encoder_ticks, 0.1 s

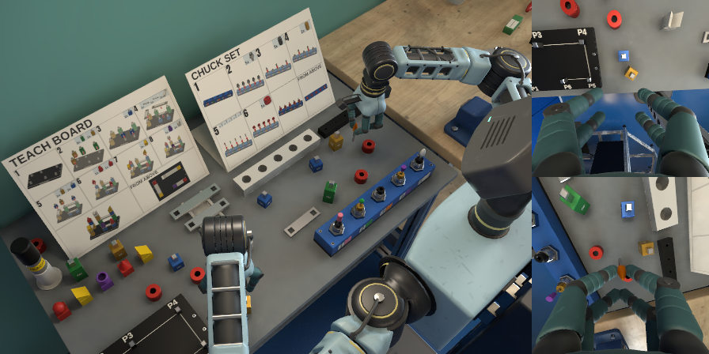R joints 86 47 -77 107 89 -99 77, 460 -176 155, 2 0 -100, 95 -30 2, 7, tips 18 -10 131, 19 13 132, -19 5 130, -19 -6 130. L joints 83 100 -66 134 -77 101 -58, 308 361 190, -1 0 -100, -6 -100 0, 44, tips 19 30 131, 19 -30 131, -19 -29 131, -19 30 131. Torso joints 723. Base. Camera -25 554 1119, 44 -37 -82, -64 -77 0
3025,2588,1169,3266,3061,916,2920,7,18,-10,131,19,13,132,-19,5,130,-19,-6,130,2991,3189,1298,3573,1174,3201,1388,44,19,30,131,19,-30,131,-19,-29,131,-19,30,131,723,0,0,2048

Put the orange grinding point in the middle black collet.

3015,2634,1188,3424,3102,907,2980,0,18,0,127,19,-3,125,-19,-7,124,-19,5,124,2991,3189,1298,3574,1174,3201,1389,44,19,31,131,19,-31,131,-19,-30,131,-19,29,131,723,0,0,2048
